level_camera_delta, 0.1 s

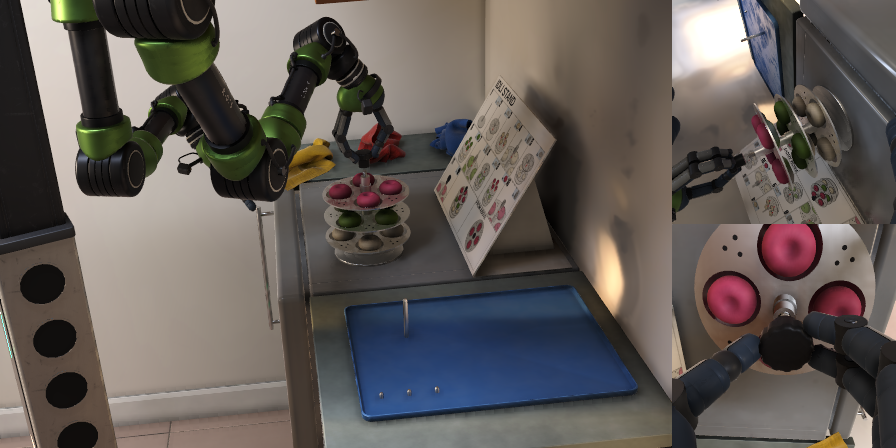R 12 638 1683, 0 100 0, -97 0 -23, 25, tips 0 -22 145, 12 20 147, -12 21 146. L -240 718 1757, 57 35 -74, 9 87 48, 126, tips 0 75 145, 12 -74 147, -12 -74 147. Base. Camera 1704, -3 42 91, 100 7 0

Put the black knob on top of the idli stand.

R500502500500500500485t500507498i500494498m500496498 L500500500500500500500 B500500500
